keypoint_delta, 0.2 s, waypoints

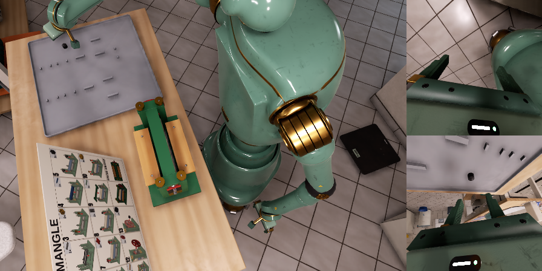R -551 809 803, -51 77 38, -62 -2 -79, 52. L 278 1342 188, -1 100 -1, -35 1 94, 110. Base. Camera 1765, 1 91 42, 100 -1 0

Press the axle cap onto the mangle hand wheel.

R484515509495491507496494506 L499500500502499501502500501
